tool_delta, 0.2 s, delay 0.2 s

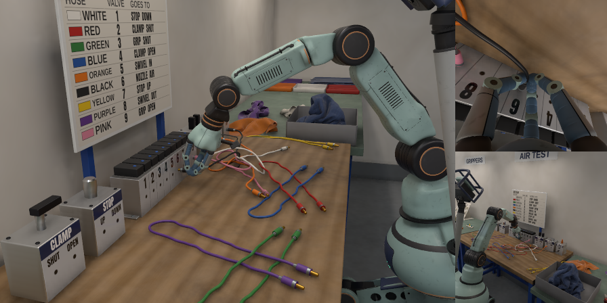R -107 412 1118, -39 91 12, -30 0 -96, 1, tips 0 -16 146, 5 -1 148, -2 2 148. Base. Camera 461, 0 30 95, 100 1 0

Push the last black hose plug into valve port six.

R474500511500499500547t500530481i459480458m538477458 B499500500
